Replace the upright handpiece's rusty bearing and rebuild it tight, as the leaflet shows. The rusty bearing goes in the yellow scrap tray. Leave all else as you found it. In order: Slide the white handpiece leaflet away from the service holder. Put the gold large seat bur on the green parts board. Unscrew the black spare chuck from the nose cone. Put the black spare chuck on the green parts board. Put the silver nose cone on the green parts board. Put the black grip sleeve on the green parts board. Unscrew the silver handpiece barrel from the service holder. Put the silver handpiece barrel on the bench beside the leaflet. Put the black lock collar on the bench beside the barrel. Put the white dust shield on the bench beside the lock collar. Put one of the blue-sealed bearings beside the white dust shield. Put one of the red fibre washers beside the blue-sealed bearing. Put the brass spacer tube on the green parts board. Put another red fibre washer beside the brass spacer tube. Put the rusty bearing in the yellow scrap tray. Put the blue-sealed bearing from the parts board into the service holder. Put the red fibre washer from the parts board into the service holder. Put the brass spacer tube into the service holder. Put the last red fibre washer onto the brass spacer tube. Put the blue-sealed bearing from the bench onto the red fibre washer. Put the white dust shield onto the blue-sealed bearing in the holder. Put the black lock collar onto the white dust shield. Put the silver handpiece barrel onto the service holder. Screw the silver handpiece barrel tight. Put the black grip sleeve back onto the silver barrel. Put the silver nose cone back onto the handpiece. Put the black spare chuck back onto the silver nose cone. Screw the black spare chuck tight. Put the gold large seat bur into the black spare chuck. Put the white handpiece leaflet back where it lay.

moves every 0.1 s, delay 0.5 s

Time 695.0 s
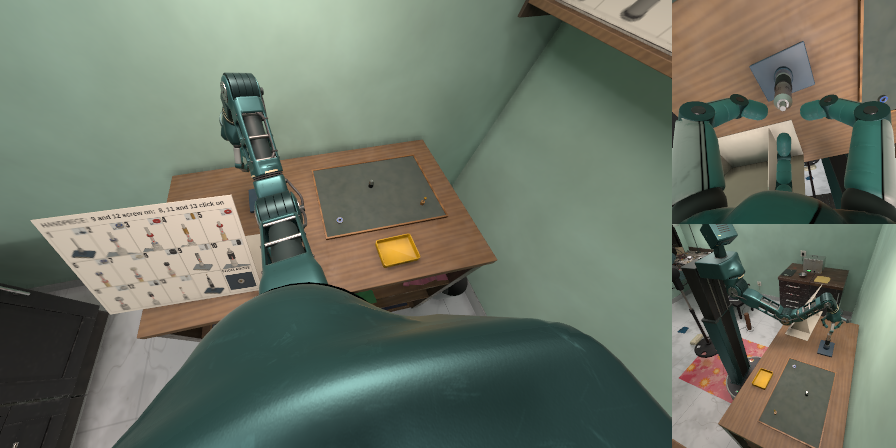C559 R436621378500600500578500438041t500471636i525514636m475514637e469599314

hold
hold
Rt500504500i498499500m503498500
Rt500506500i496498500m505497500
hold
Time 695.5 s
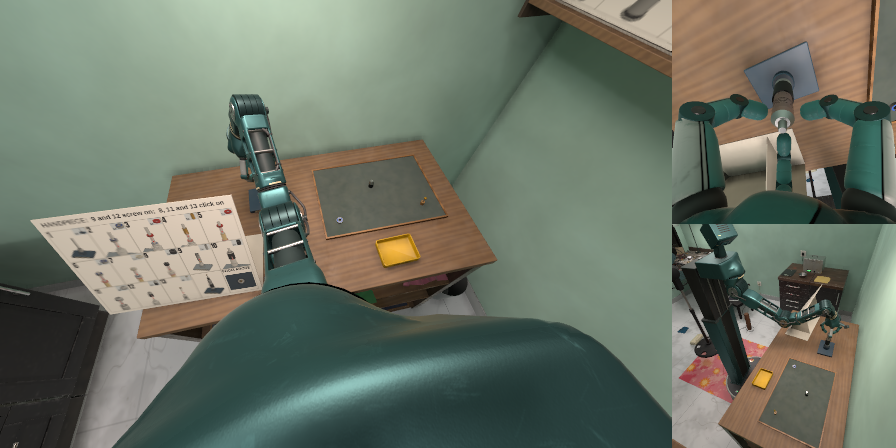C559 R436630378500600500578500438041t500471636i525514636m475514637e469603311

Rt500504500i496498500m505497500
Ri496498500m505497500
Rt500503500i496498500m505497500
Rt500498500i496498500m501500499
Ri496498500m500500499
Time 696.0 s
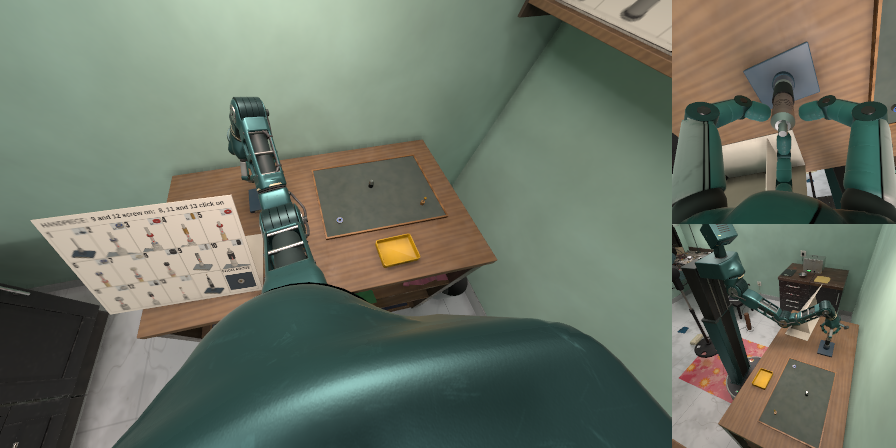C559 R436630378500600500578500438032t500476636i522513636m479512637e469604311

Rt500500499i499500500m502499499
Rt500512493i487493490m516491489
Rt500521486i476486478m527485476
Rt500521485i474485475m528484472
Rt500522484i473485473m529483470
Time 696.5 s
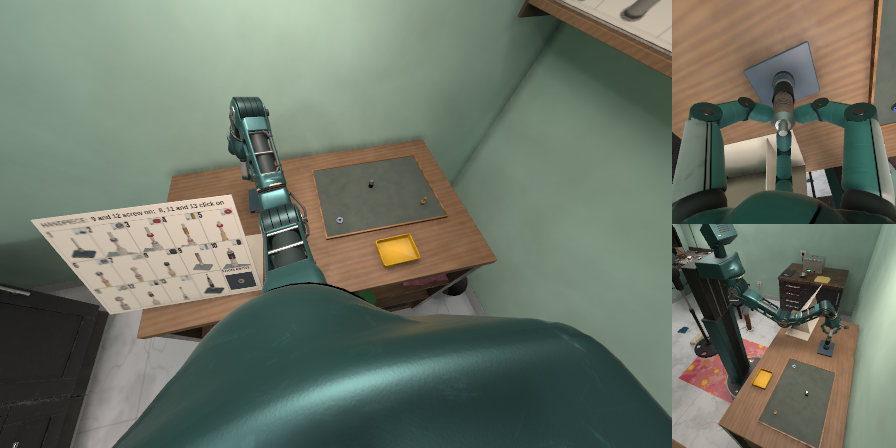C559 R436630378500600500578500438026t500477637i517510637m482510637e469604311

Rt500525480i470483466m532481463
R500498499t500526478i469482464m533481460
R500496499
R500494499
R500492499
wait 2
Rt500524480i471484468m531482464
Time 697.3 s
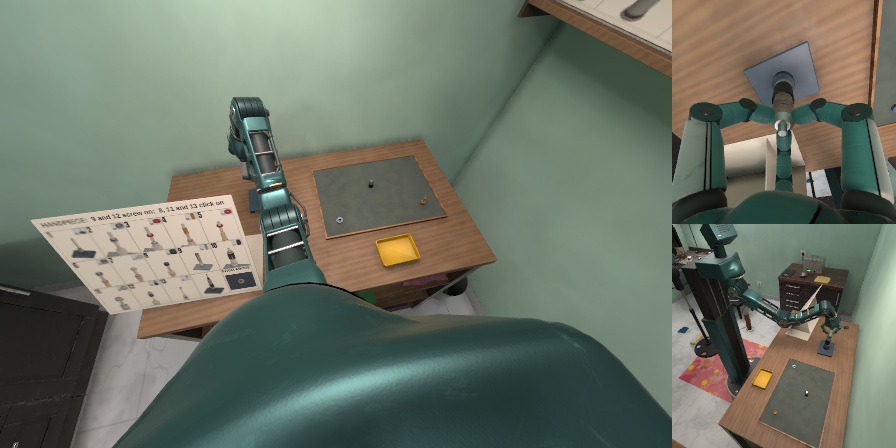C559 R436630378500600500579500438022t500480636i516509636m484509637e469604311

Rt500521484i474485474m529484470
R501498499t500519485i476486476m527485473
R501490499
R501480499
R504475498500501500500
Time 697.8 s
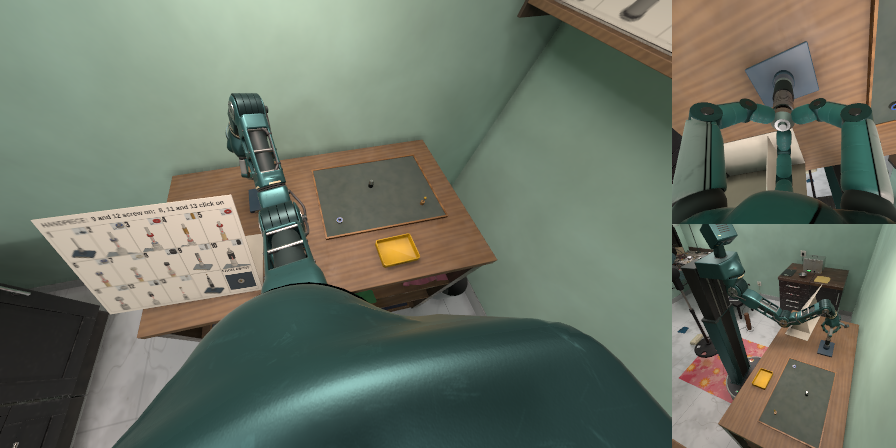C559 R436628378500600500578500438022t500480636i516509636m484509637e469603312

R510477496500502500500
R520486494500504500500
R530497491500507500500
R541509489500509500500
R548516487500511500500
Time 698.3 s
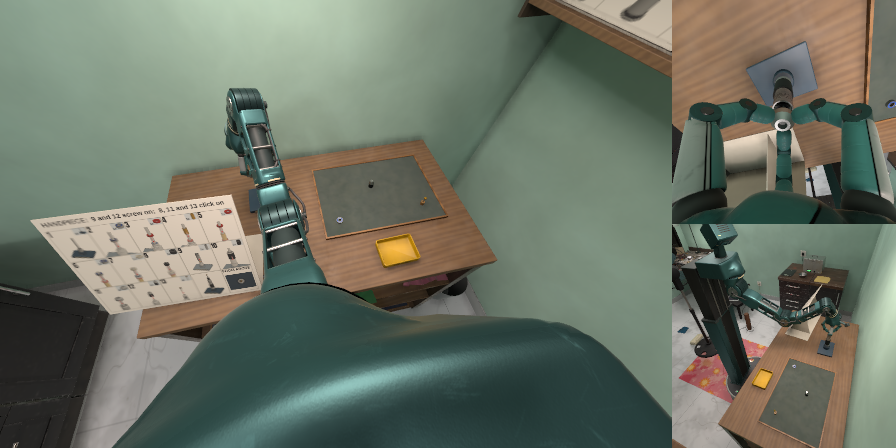C559 R436623378500600500578500438022t500480636i516509636m484509637e469600313

R551521486499511500500t500522483i473485472m530484468
R551523486499511500500t500521484i474486474m528485470
R551523486500511499500m528485470
R550523486500511499500t500519486i475487477m527485473
R550523486500511499500
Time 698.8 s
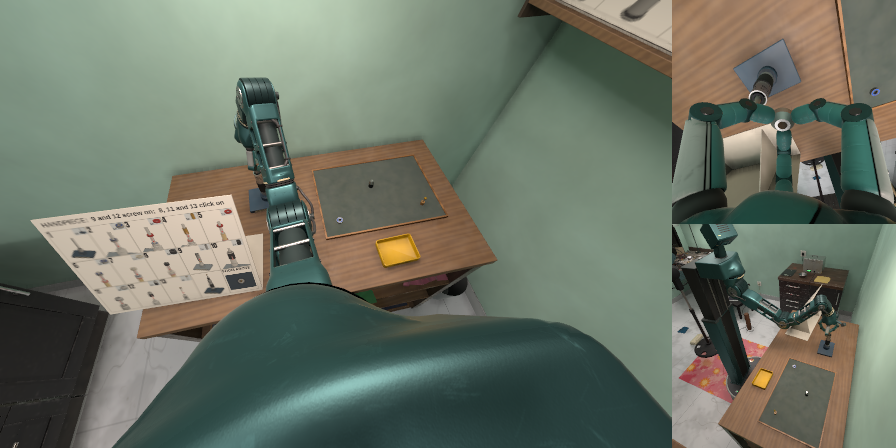C559 R450621374500600501571501430022t500480636i516509636m484509637e477607311

R550523486499511500500
R550523487500512500500
R550523487500512500500
R550524486500511499500
R550523486500511499500i475487477m527486473
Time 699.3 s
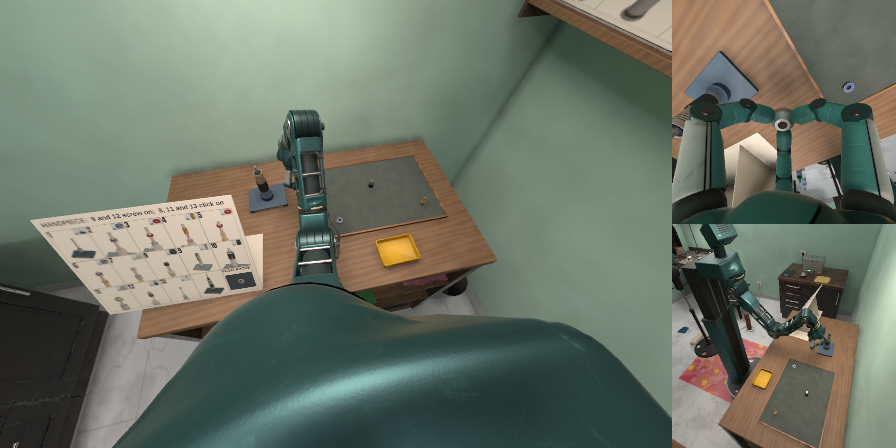C559 R476632367500600500556501417022t500480636i516509636m484509637e491620302

R550523486500511499500i475487477m527486473
R549522487500511500500i475487477m527486473
R544523488500510500500i475487477m527486473
R536522490500508500500i475487477m527486473
R522521493500505499500t500521484i474486474m528485470
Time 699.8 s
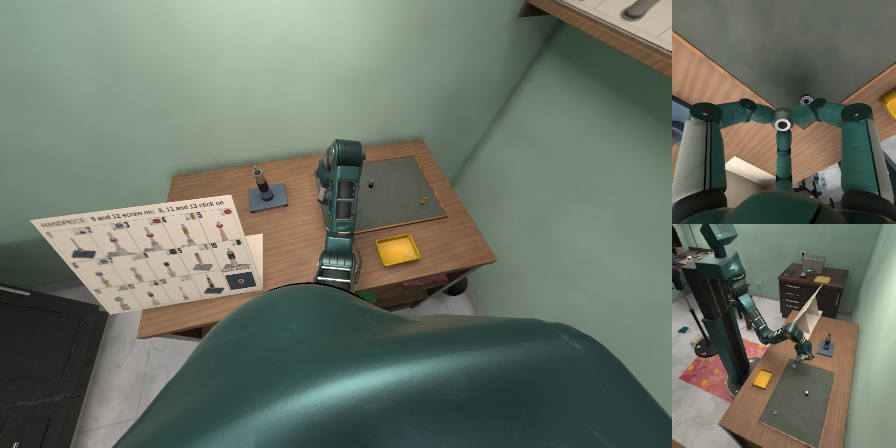C559 R502644361500600500538500407022t500479636i516509636m484509637e502628291

R510519496t500519486i475487477m527486473
R503512498i475487477m527486473
Ri475487477m527486473
Ri475487477m527486473
Ri475487477m527486473
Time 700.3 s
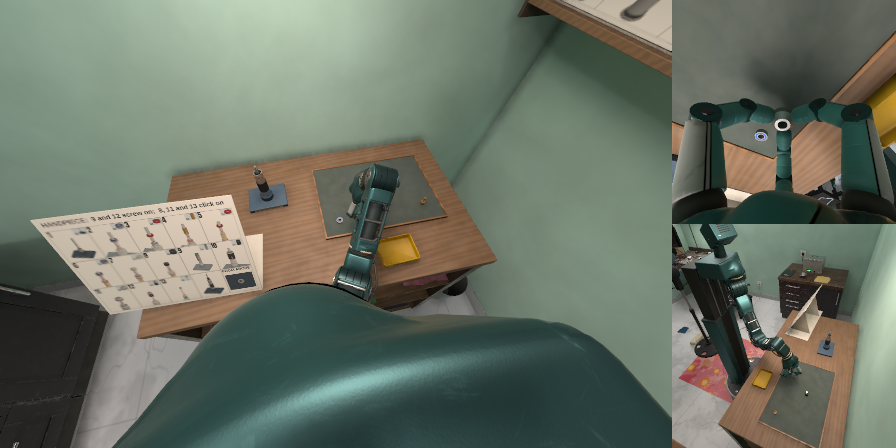C559 R523656355499600500521500402022t500479636i516509636m484509637e508632283

Ri475487477m527486472
Ri475487477m527486472
R499500500i475487477m527486472
Ri475487477m527486472
Ri475487477m527486472
R500500499i475487477m527486472
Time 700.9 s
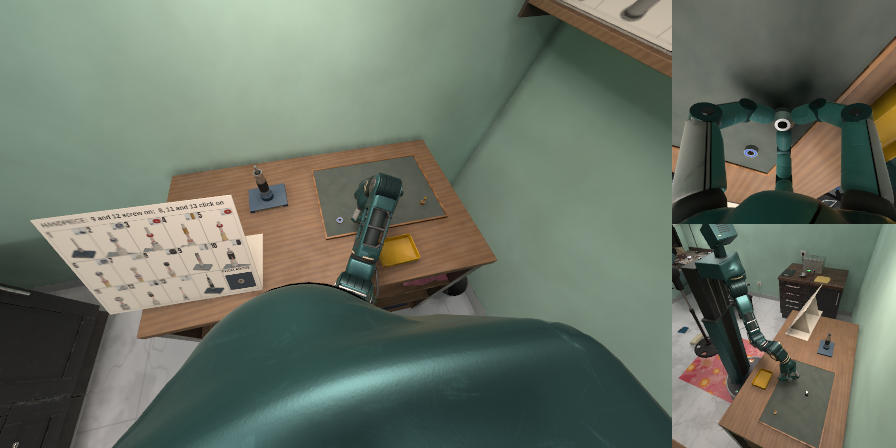C559 R525660354500600500521500402022t500479636i516509636m484509637e508633282

Ri475487477m528486472
Ri475487477m528486472
R500502499i475487477m528486472
R500506499i475487477m528486472
R500509499i475487477m528486472
R500508499i475487477m528486472
R500505499t500510494i486493490m516492488
Rt500500499i499500500m501500500
Rt500499500i501500500m499500500
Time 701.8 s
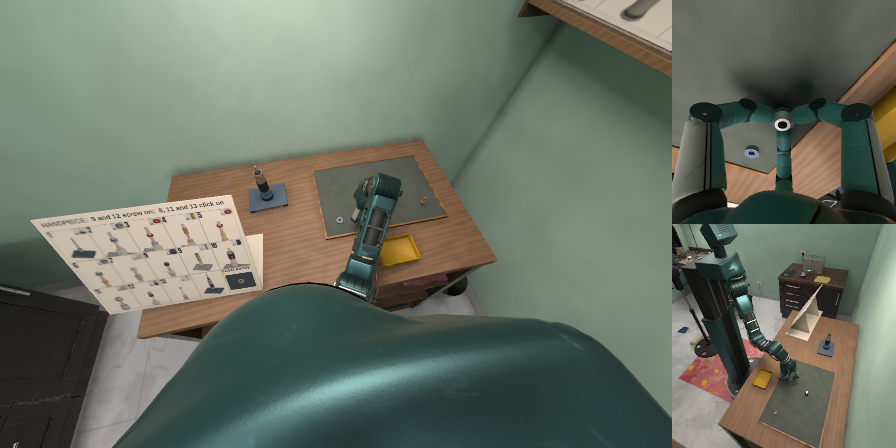C559 R524661355500600500521500402022t500479636i516509636m484509637e508633282

Rt500498500i501501500m499501500
Rt500498500i502501500m498501500
Rt500497500i502501500m498501500
Rt500493500i508504500m492505499
Rt500495500m493504499
hold
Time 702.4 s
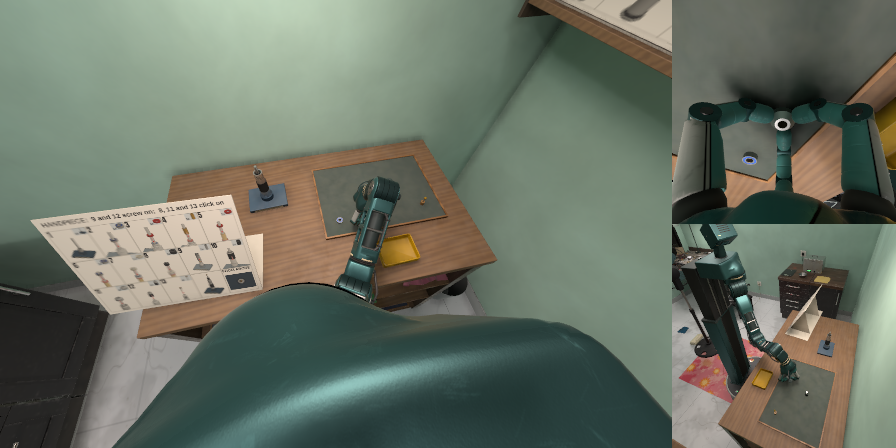C559 R524663355500600500521500402025t500477636i517510637m483510637e508634281

Ri502501500
hold
hold
R499490500
R496480501500499500500t500498501i502501500m498501500
R485472504500497500500
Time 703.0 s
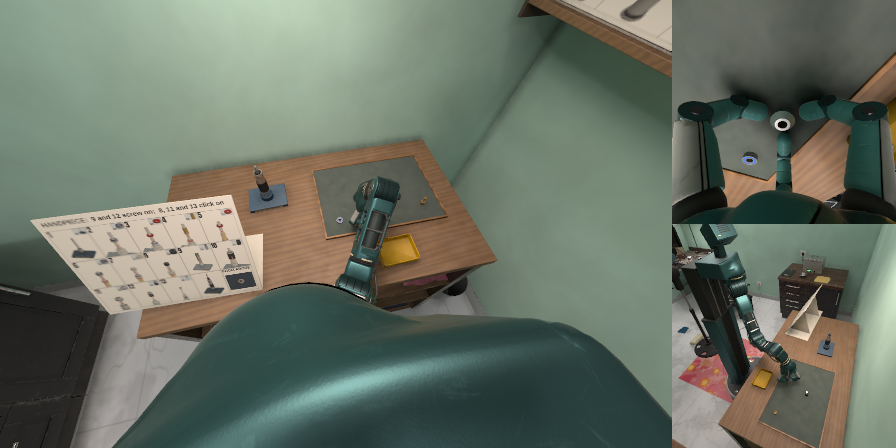C559 R524663355500600500521500402041t500471636i525514637m475514637e508634281

R473471505500494500500t500498500
R462471509500491500500
R456474510500490500500
R453476511500490501500
R453476511500490501500
R454476511500489500500
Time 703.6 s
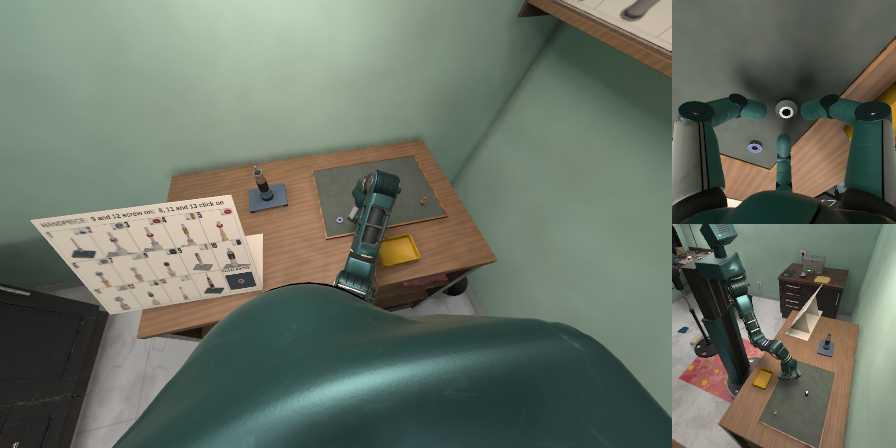C559 R520655356500600500523500403045t500469637i527515637m473515637e507632285

R453475511500489500500
R453475512500489501500
R453475511500490501500
R453475511500490500500
R453475511500489500500
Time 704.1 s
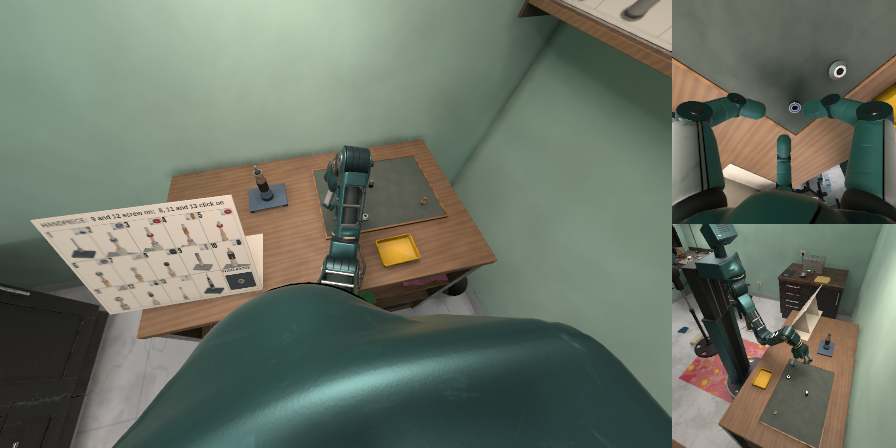C559 R498642362500600500540500408046t500469636i527516637m473516637e498626295

R454475511500489501500
R453476511500489501500
R452479511500489500500
R451483511501489500500
R453490511501490501500
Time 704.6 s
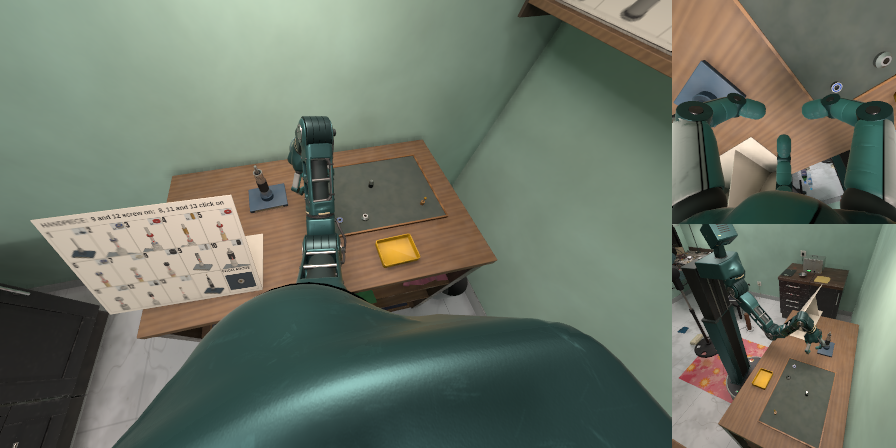C559 R473629368501600500557500418046t500469636i527516637m473516637e486615306

R456496510501491501500
R466500508500492501500
R478501505501494500500
R490501502
hold
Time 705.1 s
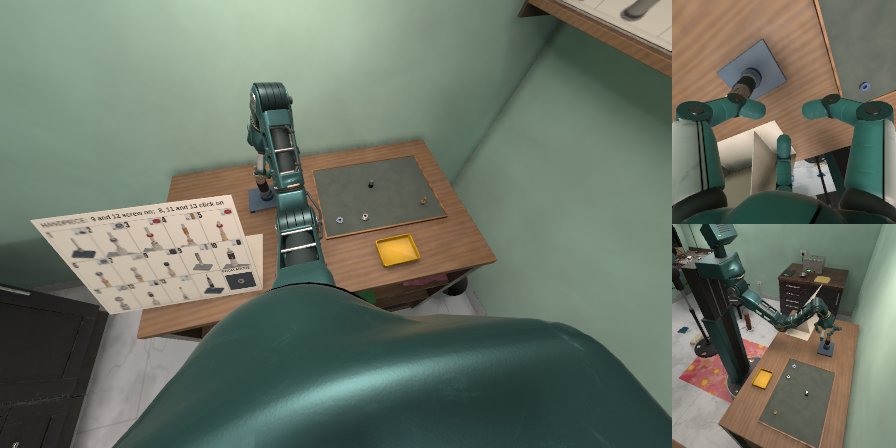C559 R449619374501600500572499430046t500469636i527516637m473516637e473602313

R501499499500500501500
hold
hold
hold
hold
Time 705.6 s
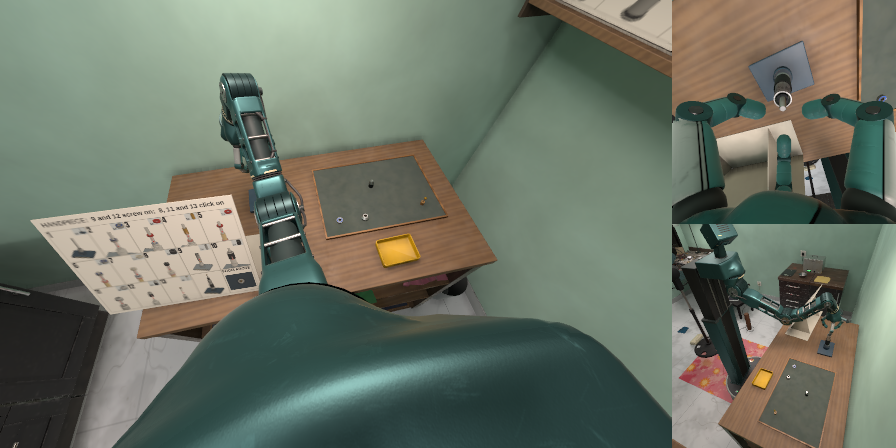C559 R436619378501600500579499438046t500469636i527516637m473516637e468597314

hold
R501500499
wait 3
R501510498
R501521498
R500536499
R500544499
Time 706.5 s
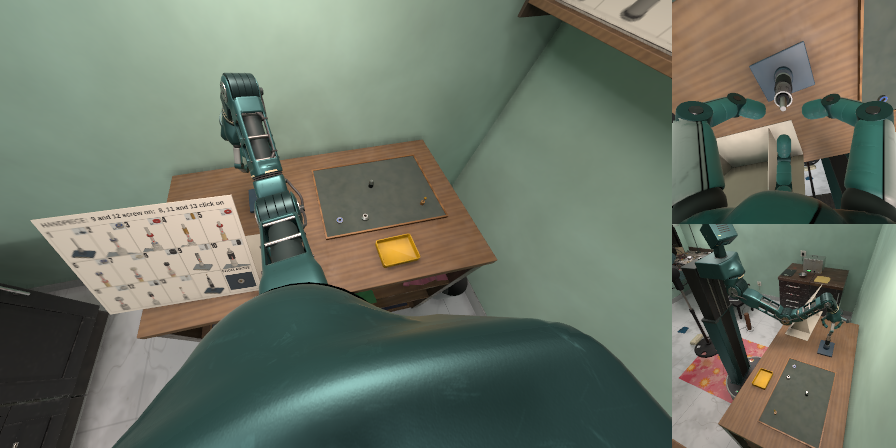C559 R436619378500600500579500438046t500469636i527516637m473516637e468597315

R500546499
R501541499
R501530499
R501521498
R500510499
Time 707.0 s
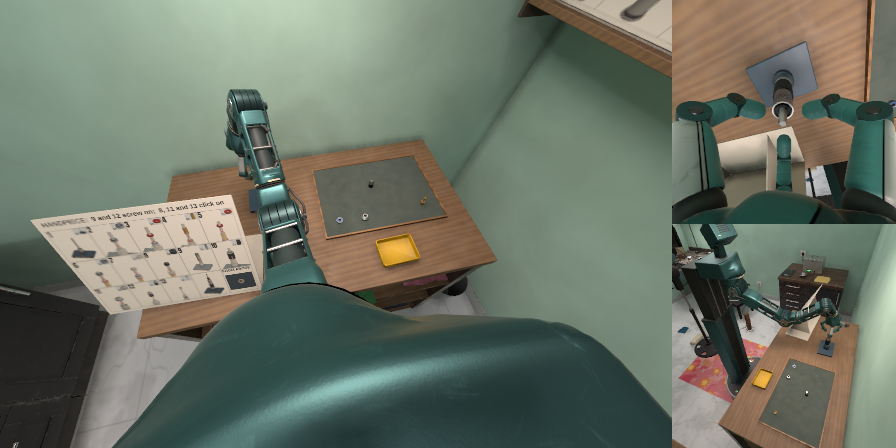C559 R436632378500600500579500438046t500469636i527516637m473516637e469604311

hold
R500499499
Rt500501500i497498500m503498500
Rt500504500i495497500m505497500
hold
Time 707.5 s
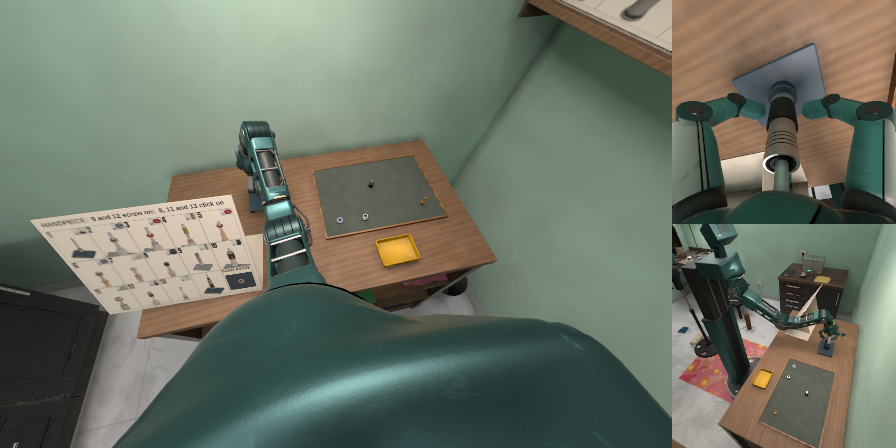C559 R436646378500600500579500438046t500469636i527516637m473516637e471610307

Rt500505500i495497500m505497500
Rt500504500i495497500m505497500
Rt500504500i495497500m505497500
Rt500500501i498499499m500500499
Rt500501499i496498497m504498497
Rt500504496i492495494m508495494
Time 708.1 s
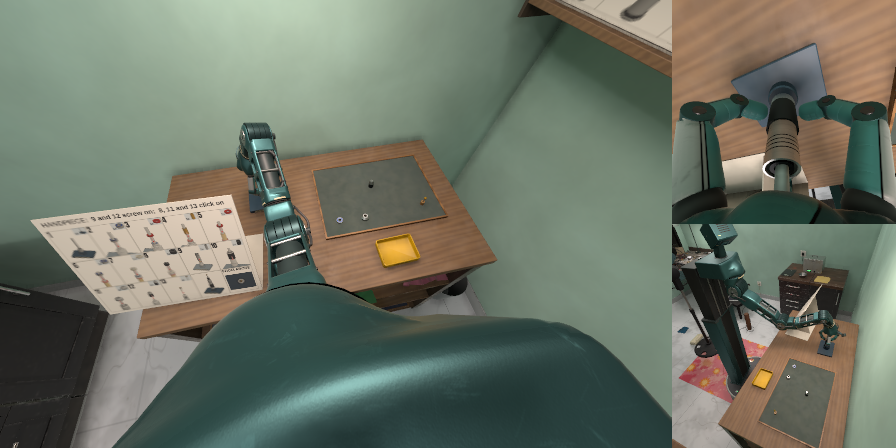C559 R436646378500600500579500438037t500472636i522513637m477513637e471610307

Rt500507495i490494493m511494493
Rm510494494
Ri491495495
hold
Rt500505498
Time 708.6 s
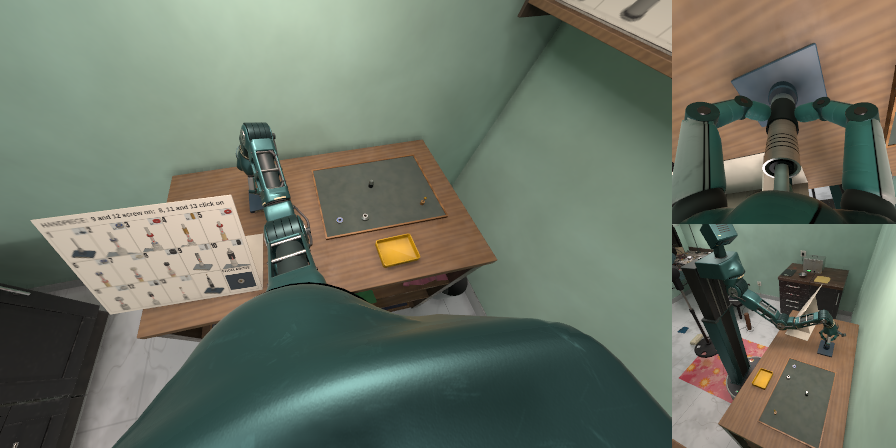C559 R436646378500600500579500438030t500475636i519511636m480511636e471610307

hold
R500498499
R501489499
R501479499
R501471499
R500469499
